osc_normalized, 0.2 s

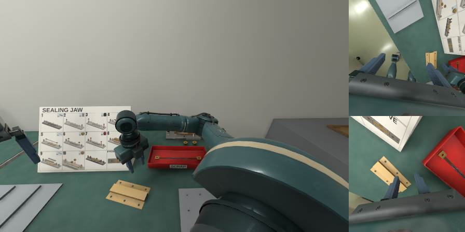R 409 -229 911, 0 -1 -100, -3 -100 1, 40. L 479 43 1088, 0 0 -100, 0 -100 0, 110. Base. Head -51 28. Camera 86 -71 1310, 55 -69 -47, -78 -63 0

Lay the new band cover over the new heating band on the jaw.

[-0.017, 0.257, -0.083, 0.003, 0.006, 0.404, 0.28, 0.000, 0.000, 0.000, 0.000, 0.000, 0.000, -1.00, 0.000, 0.000, 0.000, 0.000, 0.000]
